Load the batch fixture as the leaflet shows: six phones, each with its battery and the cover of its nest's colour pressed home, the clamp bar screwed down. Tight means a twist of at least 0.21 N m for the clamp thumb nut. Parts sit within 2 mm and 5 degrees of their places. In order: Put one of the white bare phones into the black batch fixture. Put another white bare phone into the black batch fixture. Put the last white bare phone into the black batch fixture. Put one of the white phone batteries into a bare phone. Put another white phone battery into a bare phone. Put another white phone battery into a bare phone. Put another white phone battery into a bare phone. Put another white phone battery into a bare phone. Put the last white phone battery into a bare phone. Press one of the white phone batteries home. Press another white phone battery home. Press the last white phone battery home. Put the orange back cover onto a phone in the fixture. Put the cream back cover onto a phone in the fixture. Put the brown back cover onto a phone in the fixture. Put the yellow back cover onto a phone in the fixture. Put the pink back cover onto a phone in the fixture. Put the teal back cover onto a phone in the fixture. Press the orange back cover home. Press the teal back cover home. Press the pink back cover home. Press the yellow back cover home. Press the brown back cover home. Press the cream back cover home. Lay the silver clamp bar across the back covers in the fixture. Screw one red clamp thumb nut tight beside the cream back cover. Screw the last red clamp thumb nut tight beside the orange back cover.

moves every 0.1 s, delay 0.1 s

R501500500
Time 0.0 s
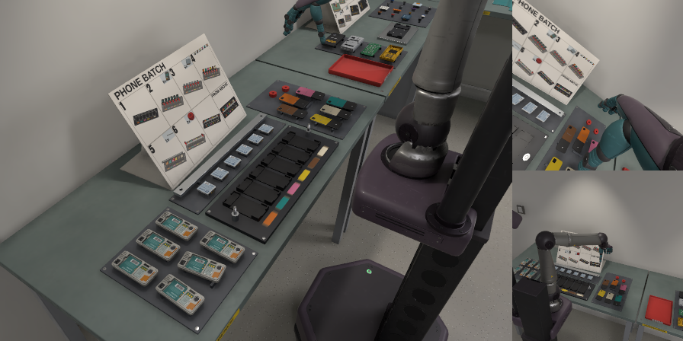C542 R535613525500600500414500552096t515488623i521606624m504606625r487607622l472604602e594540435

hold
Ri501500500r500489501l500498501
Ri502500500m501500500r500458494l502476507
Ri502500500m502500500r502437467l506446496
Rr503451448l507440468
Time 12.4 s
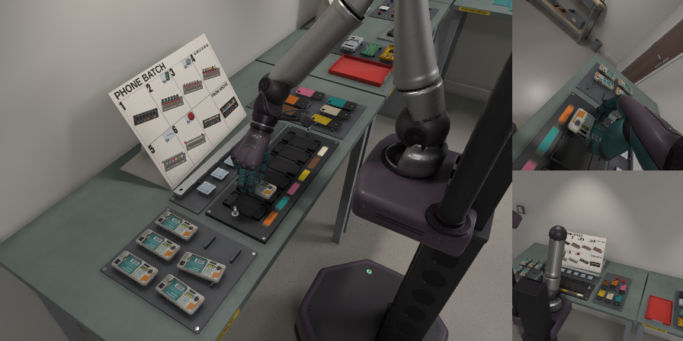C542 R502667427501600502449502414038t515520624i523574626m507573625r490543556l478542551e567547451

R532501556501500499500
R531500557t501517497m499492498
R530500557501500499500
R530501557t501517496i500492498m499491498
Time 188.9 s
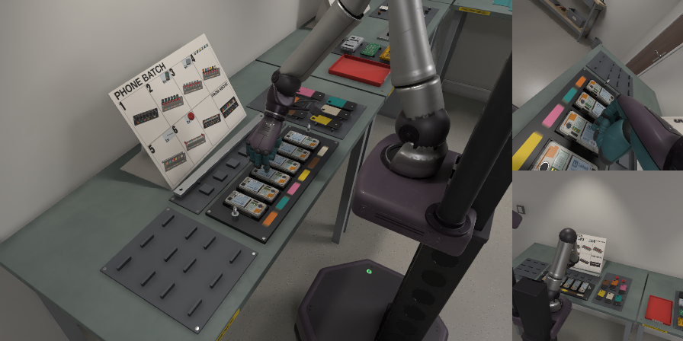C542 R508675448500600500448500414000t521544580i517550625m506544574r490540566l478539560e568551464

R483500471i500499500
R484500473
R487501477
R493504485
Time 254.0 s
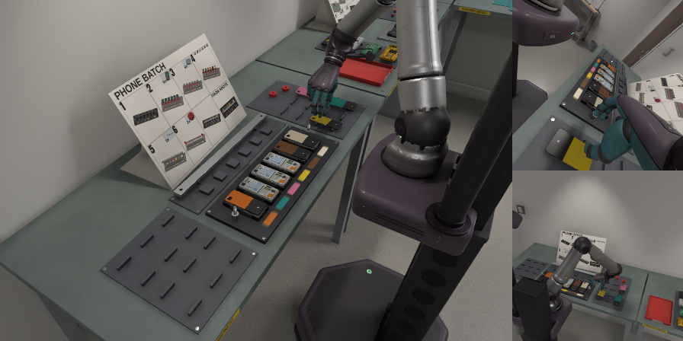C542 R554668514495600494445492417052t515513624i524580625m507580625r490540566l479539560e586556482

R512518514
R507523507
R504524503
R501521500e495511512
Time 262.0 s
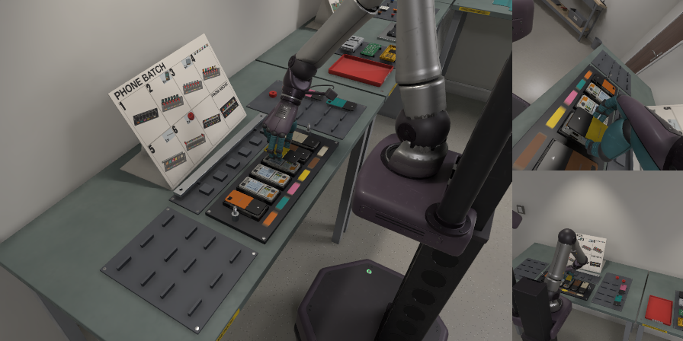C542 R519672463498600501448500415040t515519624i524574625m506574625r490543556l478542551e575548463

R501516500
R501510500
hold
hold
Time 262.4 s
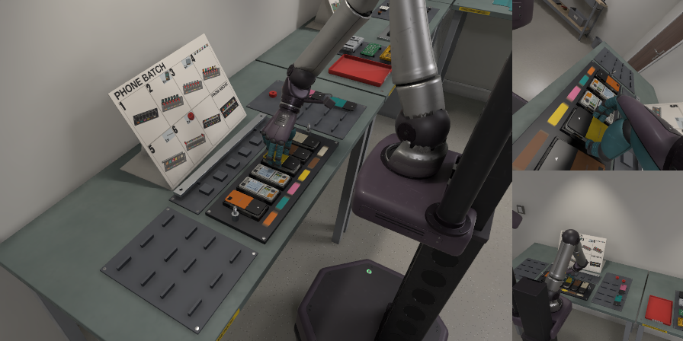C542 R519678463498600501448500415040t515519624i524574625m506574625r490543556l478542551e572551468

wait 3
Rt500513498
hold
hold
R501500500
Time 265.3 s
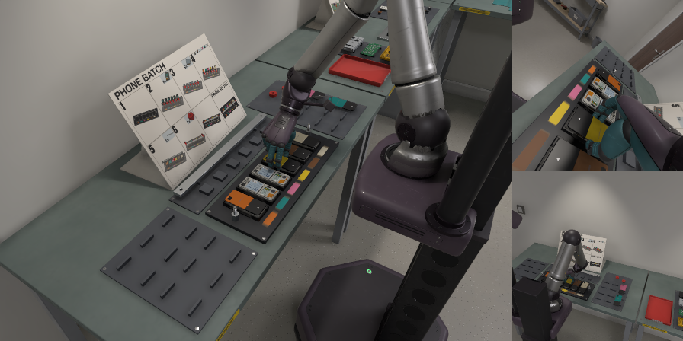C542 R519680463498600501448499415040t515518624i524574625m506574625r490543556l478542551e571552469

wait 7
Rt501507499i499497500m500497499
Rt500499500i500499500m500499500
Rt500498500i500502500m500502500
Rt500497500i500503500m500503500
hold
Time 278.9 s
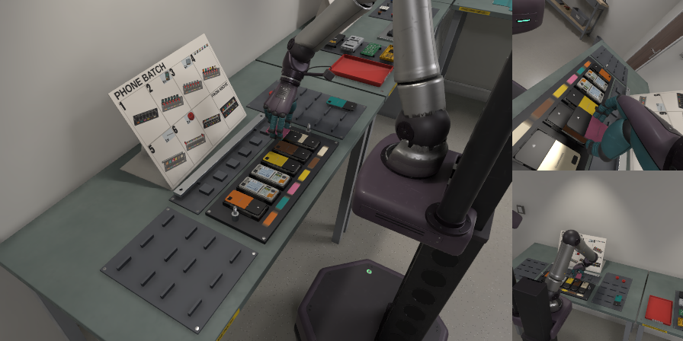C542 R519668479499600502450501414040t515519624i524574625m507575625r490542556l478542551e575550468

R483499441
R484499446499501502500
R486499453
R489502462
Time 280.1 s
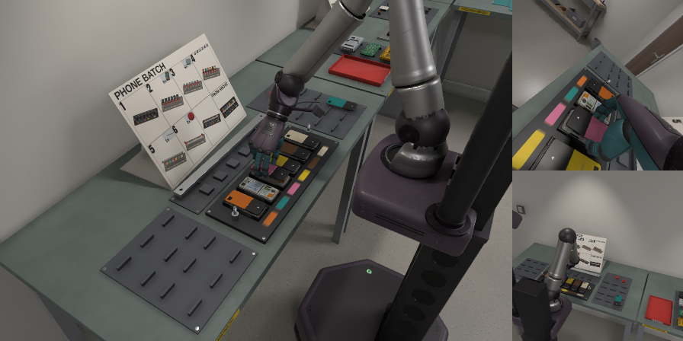C542 R509676449497600500449499414040t515519624i524574625m507575625r490542556l478542551e569550463

hold
hold
hold
hold
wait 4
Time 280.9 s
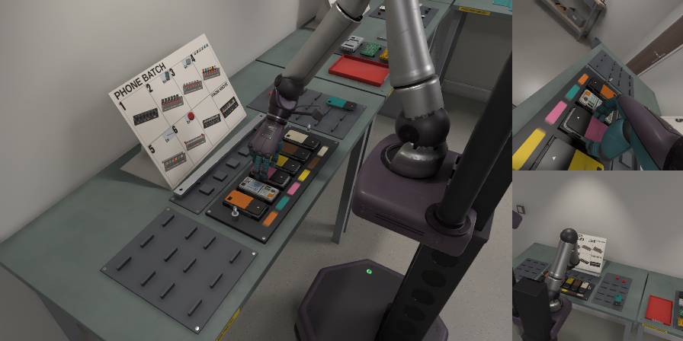C542 R509678449497600500449499414040t515519624i524574625m507575625r490542556l478542551e567552466

hold
R502500501
hold
Rt502513498i500494499m499493498r499501499
R501499500
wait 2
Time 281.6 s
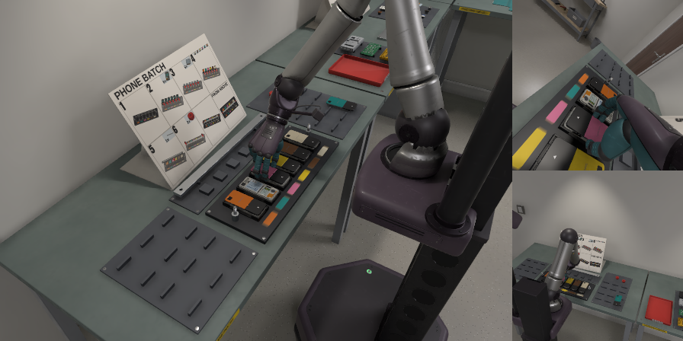C542 R509678450497600500449499414040t515519624i524574625m506574625r490543556l478542551e567552466

R502500500499500500500
R502500501498500500500
hold
hold
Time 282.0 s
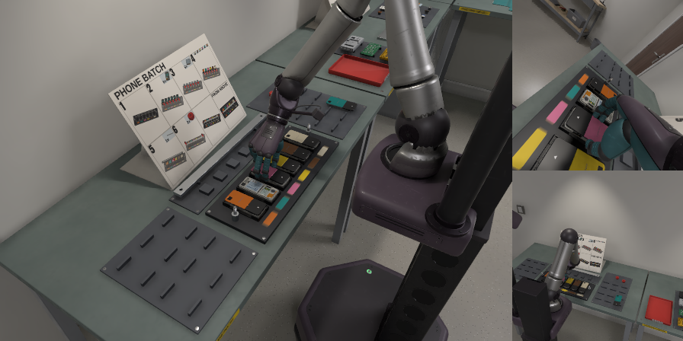C542 R510678450497600499449498414040t516519624i524574625m506574625r490543556l478542551e567552466

R502500500
hold
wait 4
Rt500513498m500494498
hold
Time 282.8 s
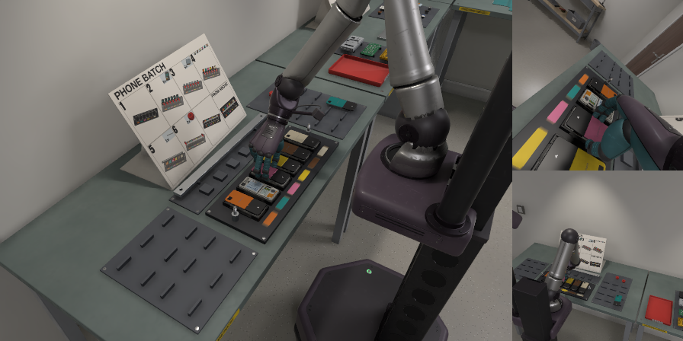C542 R510679450497600499449497414040t516519624i524574625m506574625r490543556l478542551e567552467

hold
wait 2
R501500500500500499500
R501500499500499499500
R501501499
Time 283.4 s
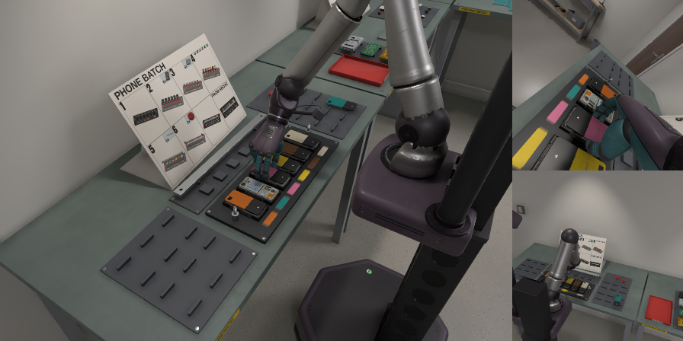C542 R510679450497600499449497414040t515519624i524574625m506574625r490543556l478542551e567552467

R501501500
R501501500
R501501500
hold
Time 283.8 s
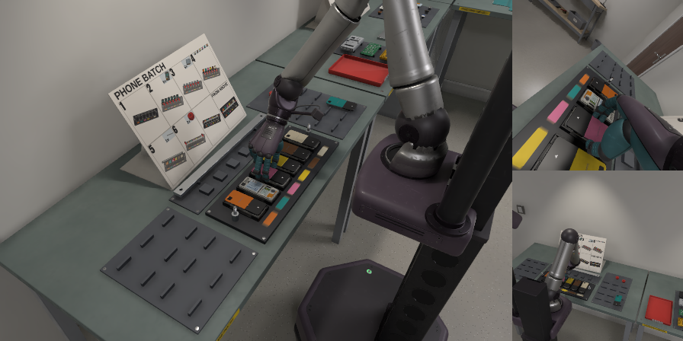C542 R510679450498600499450498414040t515519624i524574625m506574625r490543556l478542551e566553467

R502501499
hold
hold
hold
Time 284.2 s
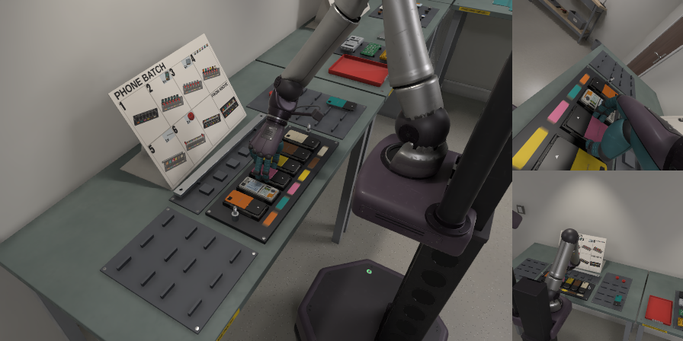C542 R510679450498600499450498414040t515519624i524574625m506574625r490543556l478542551e566553467

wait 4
Rt500507499i500497499m500497499
R500499500t499500500i500499500m500499500
Rt500498500i500502500m500502500
Rt500498500i500503500m500503500
hold
Rt500499500m500501500
Rr500499502l500499501
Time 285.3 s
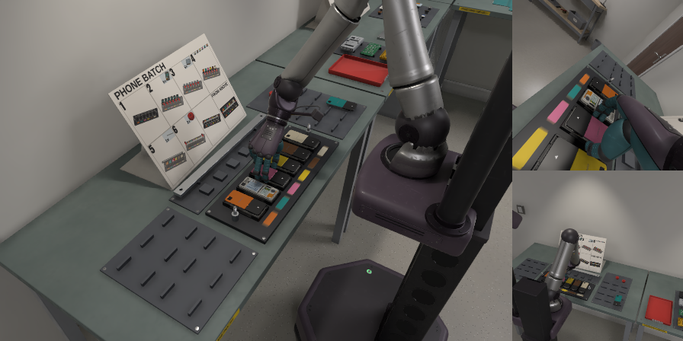C542 R510679450498600499450498414046t515516624i524577625m506577625r490543556l478542551e566553467

Rr500498506l501497503
Rr500499504l501498506
Rr501498504l500499504
Ri499500500r500499505
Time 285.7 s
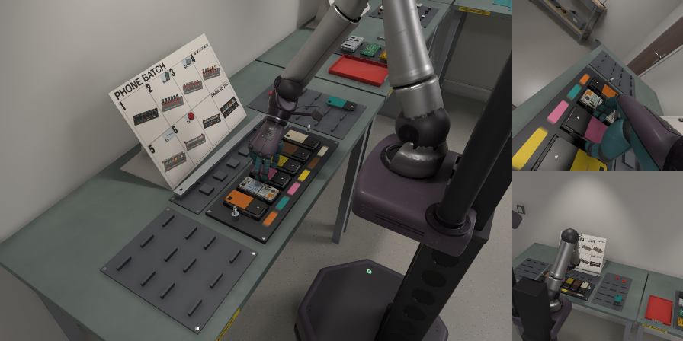C542 R510679450498600499450498414047t515516624i524577625m506577625r490541560l479540555e566553467

Rl500500502
hold
Rr500500502
Rm500501500l500500502
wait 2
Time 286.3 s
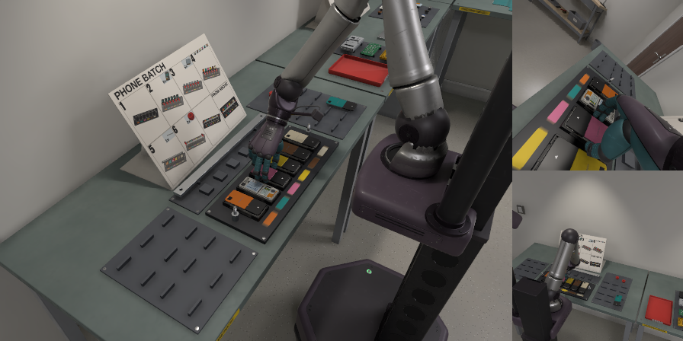C542 R510679450498600499450498414047t515516624i523578625m506578625r490540566l478540559e566553467

R501494500l501499501
R502489500
R501481499
R501476500
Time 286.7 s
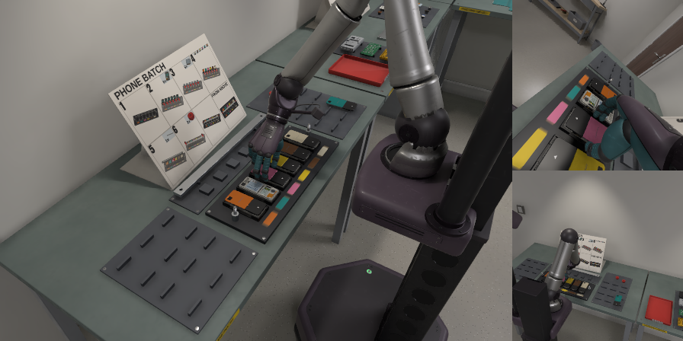C542 R510677450498600498450498414047t515516624i523578625m506578625r490540566l479539560e567552466

R504474504501500500500
R509476510
R515483519
R520491527500500499500
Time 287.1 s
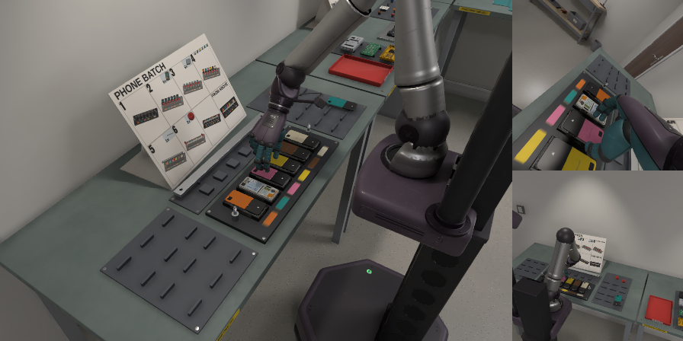C542 R511670451498600500450498414047t515516624i523578625m506578625r490540566l479539560e572548461

R525497536
R529500542501500499500
R532501547
R533502550502500499500e505502510
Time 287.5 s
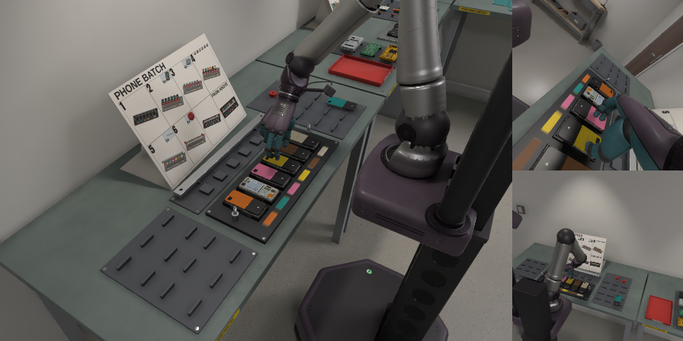C542 R519668463499600500450499414047t515516624i523578625m506578625r490540566l479539560e576547461

R534500552
R534499552502499498500t500498500i500503500m500502500
R535499552
R536499553
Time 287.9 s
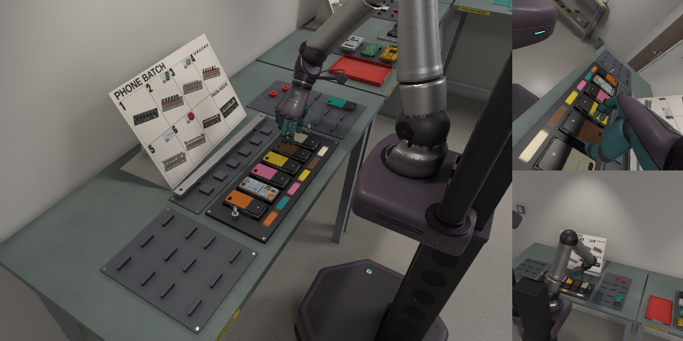C542 R530668480500600501450501413049t515515624i523579625m506579625r490540566l479539560e578548465

R537500553501500499500
R537500552502500499500
R536499551
R535499551502499499500
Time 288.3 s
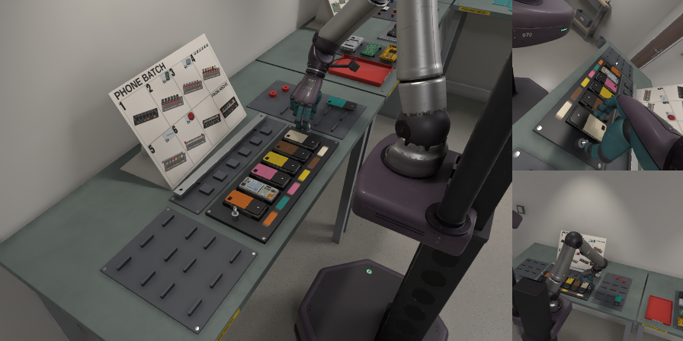C542 R541668497500600503450502413051t515514624i523580625m506580625r490540566l479539560e581550471

R535499551
R535501551502499498500
R535500551
R536499552e505516524
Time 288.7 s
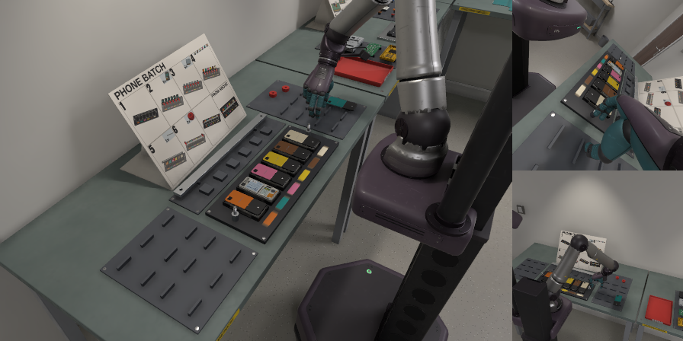C542 R553668514501600504451504413051t515514624i523580625m506580625r490540566l479539560e583554478

R536499552501500499500
R536499552502500499500
R534500550
R532501546502500499500
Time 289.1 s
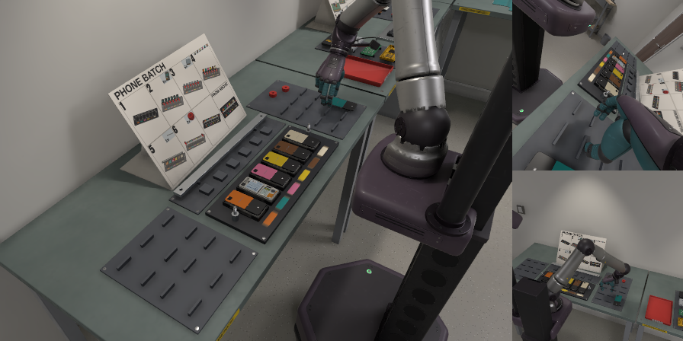C542 R564668532502600505451506413051t515514624i523580625m506580625r490540566l479539560e585560487

R528503539
R523505531
R517511522501500499500
R512517515
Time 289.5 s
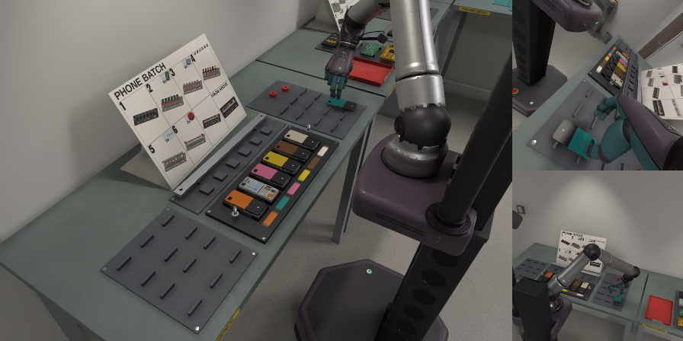C542 R573669545503600506451507413051t515514624i523580625m506580625r490540566l479539560e588566495

R507522508
R504524503
R502521499
R502517498
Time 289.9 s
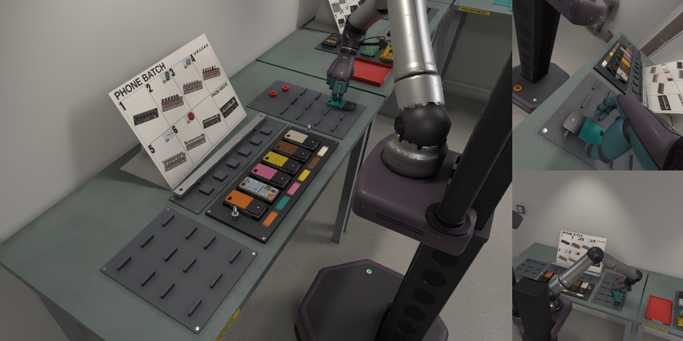C542 R575677548504600507451508413051t515514624i523580625m506580625r490540566l479539560e589571499

R501509498
hold
hold
hold
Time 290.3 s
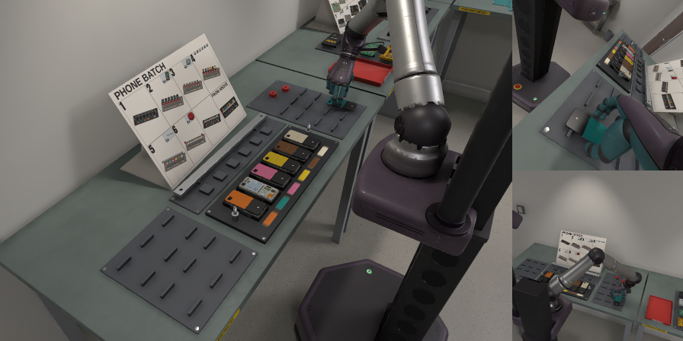C542 R576680548504600507451508413051t515514624i523580625m506580625r490540566l479539560e589573501

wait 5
R500499498
hold
hold
hold
R500500498
R499501497
R499503497
R499504497
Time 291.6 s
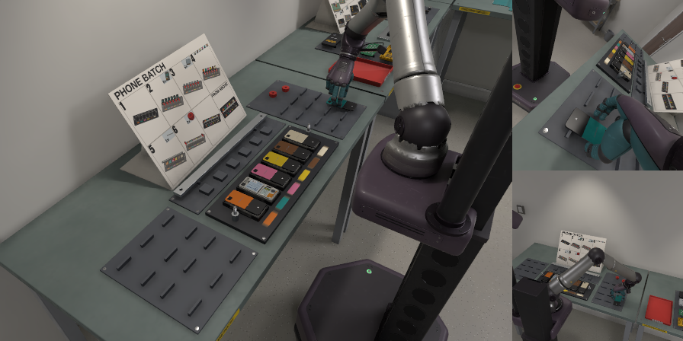C542 R575680548504600507451508413051t515514624i523580625m506580625r490540566l479539560e589573501

R500505498
R500504498
R500504499e496502501
R499503499
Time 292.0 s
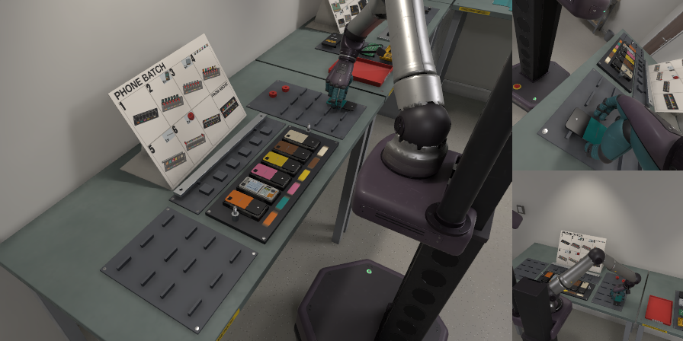C542 R575682547504600507451508413051t515514624i523580625m506580625r490540566l479539560e589574501

hold
hold
hold
hold
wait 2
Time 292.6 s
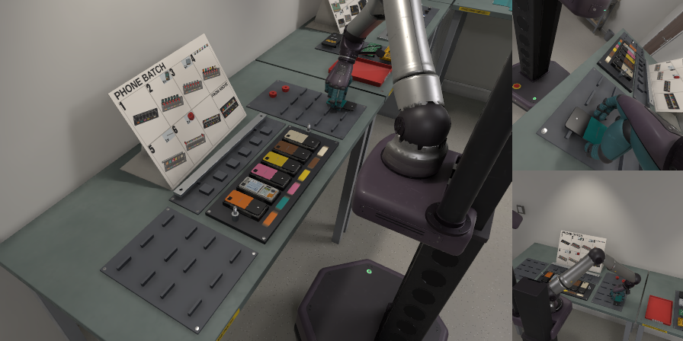C542 R575683547504600507451508413051t515514624i523580625m506580625r490540566l479539560e588574502

hold
Rt500506500i500495500m500496500
hold
Rm500496500
Rt500504500i500496500m500496500
Rt500501500i500500501m500500501
Rt501506499i500498500m500498500r500500498l500500499
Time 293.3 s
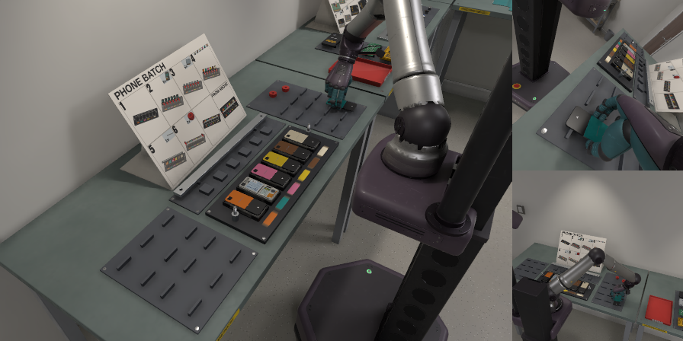C542 R575683547504600507451508413043t515518624i523576625m506576625r490540566l479539560e588574502

Rt501511498i500496499m500496499r500500497l500500497
Rt501513498i500494499m500494498r500500497l501500497
Rt501513498i499492499m500493498r500500497
Rr500500497l501501497
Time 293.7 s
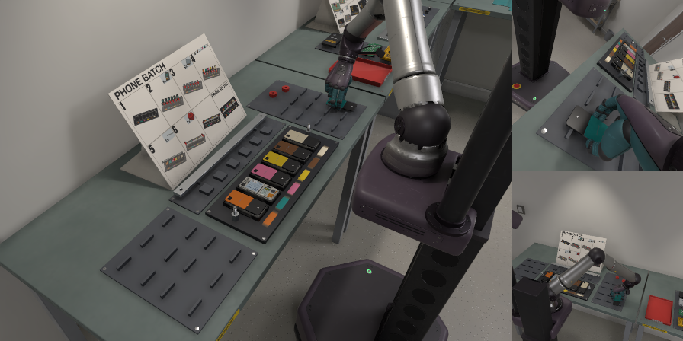C542 R575683547504600507451508413041t515520624i524576625m506576625r490540564l479539557e588574502

Rr500500497
Ri500493499r500500497l500500498
Rr500501497l500500498
hold
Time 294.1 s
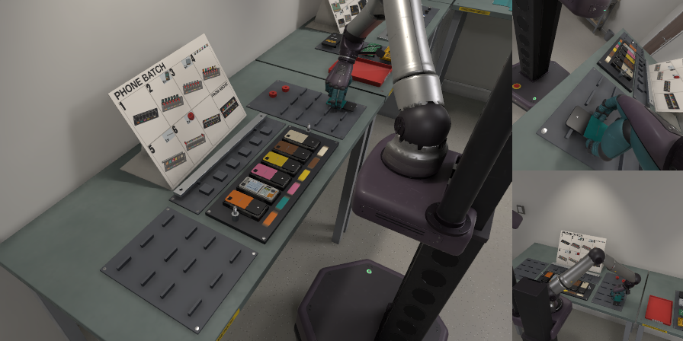C542 R575683547504600507451508413040t515520624i523575625m506575625r490540560l479540554e588574502

R501498498
R502495498r500501498l500501498
R502491497
R501487498
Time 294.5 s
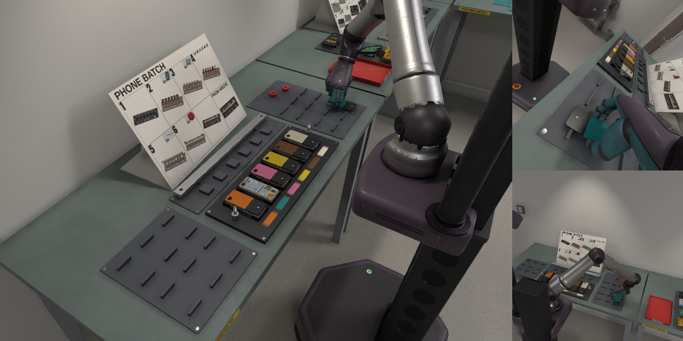C542 R575683547504600507451508413040t515520624i524575625m506575625r490541558l479540552e588574501

R500484498r499501499l500501499
R500477499
R500471498
R499468495
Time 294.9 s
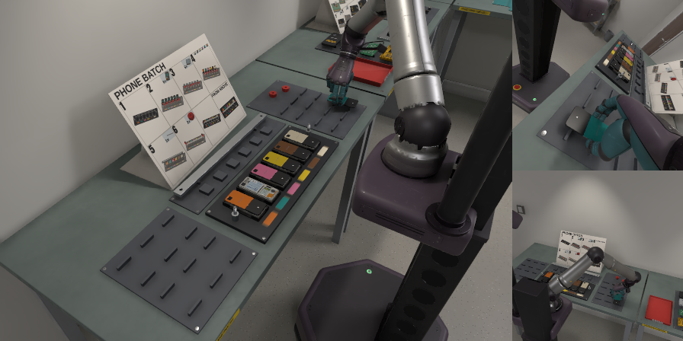C542 R575678547504600507451508413040t515520624i524575625m506575625r490542556l478541551e588572499

R496471489
R490480483
R485488476
R479495467499500501500
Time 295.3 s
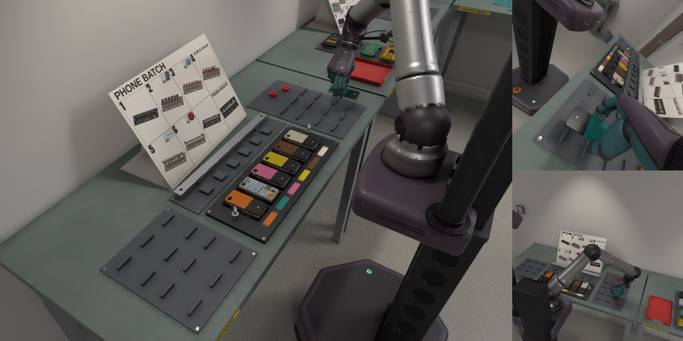C542 R574669545504600507451508413040t515520624i524575625m506575625r490542556l478541551e588566494

R474499461
R470500454
R468500451499501501500
R468498448e490481472
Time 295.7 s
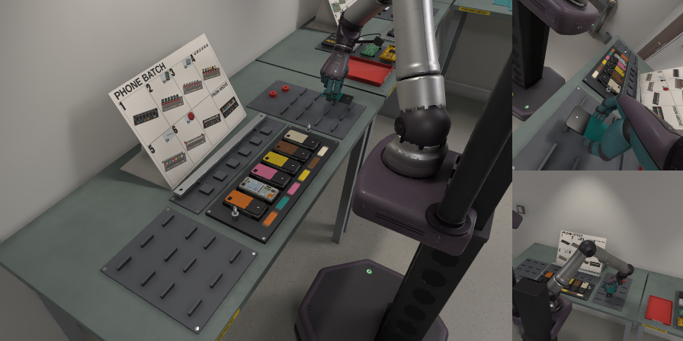C542 R566668533503600506451507413040t515520624i524575625m506575625r490542556l478541551e586560488

R468497446498501501500
R467498446
R465499447
R465499448499500501500
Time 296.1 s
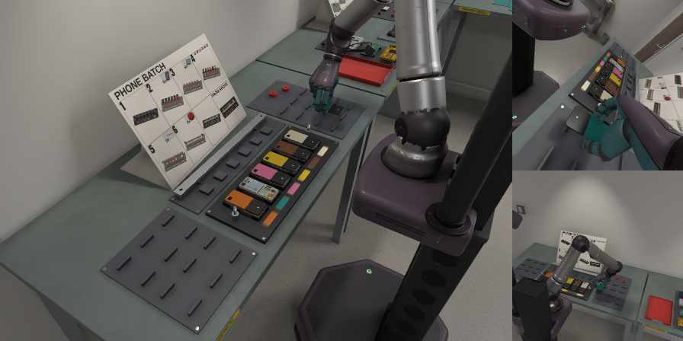C542 R555667516502600505450506413040t515520624i524575625m506575625r490542556l478541551e583554479

R465498449499501502500
R465498448498501502500
R465498448
R465499447
